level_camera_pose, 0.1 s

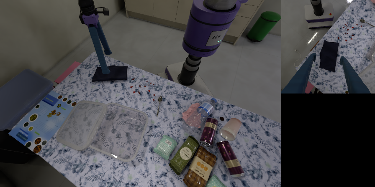R -251 599 633, -1 100 0, 6 0 -100, 150. Camera 720, -4 85 53, 100 5 0
R437650408499600500506500400150

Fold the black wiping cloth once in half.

R437651410499600500506500400150
